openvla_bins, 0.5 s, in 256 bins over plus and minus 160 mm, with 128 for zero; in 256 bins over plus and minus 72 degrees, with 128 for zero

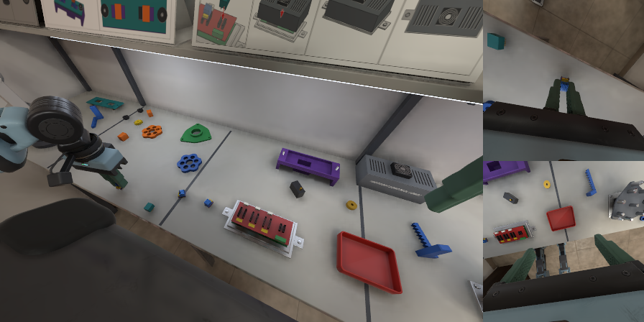R 277 60 164, 0 66 75, 92 29 -26, 110. L -351 61 461, -1 67 75, -98 -15 12, 13. Base. Head 23 49. Camera 421, 0 -66 -75

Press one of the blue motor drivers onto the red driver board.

128 128 128 128 128 128 255 208 116 105 119 131 133 16 128 128 128 128 128
